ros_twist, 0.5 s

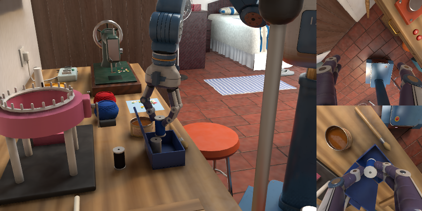R 516 -346 103, 4 -7 -100, -9 99 -7, 21, tips 0 -18 146, 12 19 146, -12 21 147. L 659 224 204, 0 0 -100, 0 -100 0, 126, tips 0 75 145, 12 -74 147, -12 -74 147. Camera 1126 38 424, -78 -50 -37, -53 85 -2

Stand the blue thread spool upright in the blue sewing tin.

right_twist: {linear: {x: 0.002, y: -0.001, z: -0.021}, angular: {x: 0.01, y: 0.00, z: 0.00}}
right_gripper: {position: 0.006}
right_thumb: {thumb_x: 0.000, thumb_y: 0.000, thumb_z: 0.000}
right_index: {index_x: 0.000, index_y: 0.000, index_z: 0.000}
right_middle: {middle_x: 0.000, middle_y: 0.000, middle_z: 0.000}
left_twist: {linear: {x: 0.000, y: 0.000, z: 0.000}, angular: {x: 0.00, y: 0.00, z: 0.00}}
left_gripper: {position: 0.126}
left_thumb: {thumb_x: 0.000, thumb_y: 0.000, thumb_z: 0.000}
left_index: {index_x: 0.000, index_y: 0.000, index_z: 0.000}
left_middle: {middle_x: 0.000, middle_y: 0.000, middle_z: 0.000}
